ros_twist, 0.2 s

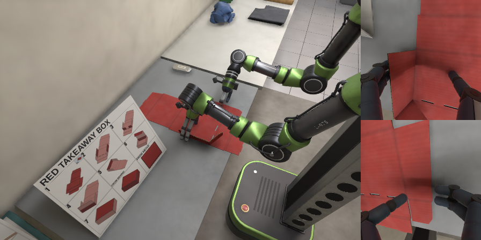R 453 -111 20, 1 26 -97, -2 -97 -26, 48, tips 0 -33 129, 12 32 131, -12 31 131. L 535 123 33, 2 22 -98, -3 -98 -22, 115, tips 0 66 146, 12 -66 147, -12 -66 147. Base. Camera 305 713 847, 28 -58 -76, -90 -43 0

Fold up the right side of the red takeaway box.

right_twist: {linear: {x: -0.002, y: -0.001, z: -0.021}, angular: {x: 0.00, y: 0.00, z: 0.00}}
right_gripper: {position: 0.048}
right_thumb: {thumb_x: 0.000, thumb_y: 0.000, thumb_z: 0.000}
right_index: {index_x: 0.000, index_y: 0.000, index_z: 0.000}
right_middle: {middle_x: 0.000, middle_y: 0.000, middle_z: 0.000}
left_twist: {linear: {x: 0.000, y: 0.000, z: 0.000}, angular: {x: 0.00, y: 0.00, z: 0.00}}
left_gripper: {position: 0.120}
left_thumb: {thumb_x: 0.000, thumb_y: 0.007, thumb_z: -0.001}
left_index: {index_x: 0.000, index_y: 0.000, index_z: 0.000}
left_middle: {middle_x: 0.000, middle_y: 0.000, middle_z: 0.000}
cmd_vel: {linear: {x: 0.000, y: 0.000}, angular: {z: 0.00}}
